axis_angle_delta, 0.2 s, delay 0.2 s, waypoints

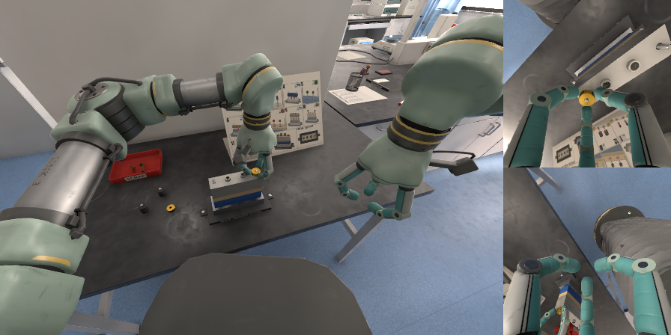R 328 -208 1031, 0 0 -100, -76 65 0, 24, tips 0 -20 132, 18 10 133, -17 10 132. L 462 10 967, 0 0 -100, -18 98 0, 29, tips 0 22 146, 20 -11 146, -20 -12 146. Base. Head 3 45. Camera 107 2 1335, 70 4 -71, 5 -100 0

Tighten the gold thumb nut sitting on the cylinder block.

right position: 0.0 0.0 0.0; rotation: -0.99 -0.08 0.12 0.1; gripper: 2.4; thumb: 0.0 0.1 0.0; index: 0.0 0.0 0.0; middle: 0.1 0.0 0.0
left position: -0.1 0.1 -0.1; rotation: 0.02 0.02 -1.00 8.2; gripper: 0.6; thumb: 0.0 -0.7 0.1; index: -0.7 0.3 0.0; middle: 0.4 0.2 0.0
base: 0.0 0.0 0.0
